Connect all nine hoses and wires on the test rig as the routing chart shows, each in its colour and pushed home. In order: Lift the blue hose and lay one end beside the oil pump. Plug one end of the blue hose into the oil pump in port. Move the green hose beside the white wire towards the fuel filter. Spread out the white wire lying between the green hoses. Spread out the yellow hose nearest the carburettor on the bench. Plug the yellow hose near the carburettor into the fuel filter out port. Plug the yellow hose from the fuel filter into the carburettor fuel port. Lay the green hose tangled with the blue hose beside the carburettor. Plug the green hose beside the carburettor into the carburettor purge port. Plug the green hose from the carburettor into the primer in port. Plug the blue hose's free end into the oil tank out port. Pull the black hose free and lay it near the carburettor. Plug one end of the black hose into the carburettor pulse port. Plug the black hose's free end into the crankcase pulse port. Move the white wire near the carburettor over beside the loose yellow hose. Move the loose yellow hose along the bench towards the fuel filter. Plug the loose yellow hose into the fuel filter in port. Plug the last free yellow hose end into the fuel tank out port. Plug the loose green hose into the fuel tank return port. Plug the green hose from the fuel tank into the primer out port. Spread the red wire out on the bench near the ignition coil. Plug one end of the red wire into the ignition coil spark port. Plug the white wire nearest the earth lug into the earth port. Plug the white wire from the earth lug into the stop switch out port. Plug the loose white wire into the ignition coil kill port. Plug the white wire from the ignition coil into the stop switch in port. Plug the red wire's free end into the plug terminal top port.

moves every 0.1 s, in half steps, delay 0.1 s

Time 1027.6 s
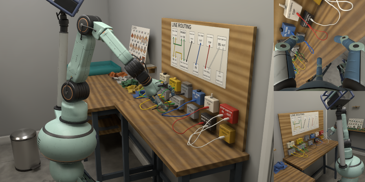C518 R531625597559577525429564470095t500444647i548528646m452528647e438530628

hold
Rt500498500
hold
Rt500499500
hold
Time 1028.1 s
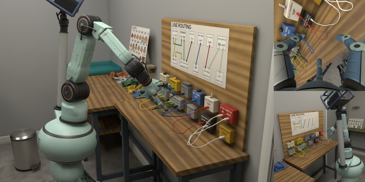C518 R531625597559577525429564470103t500440647i551529647m449530647e438530628

hold
hold
hold
hold
hold
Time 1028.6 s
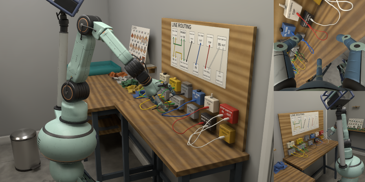C518 R531625597559577525429564470103t500440647i551529647m449530647e438530628

done
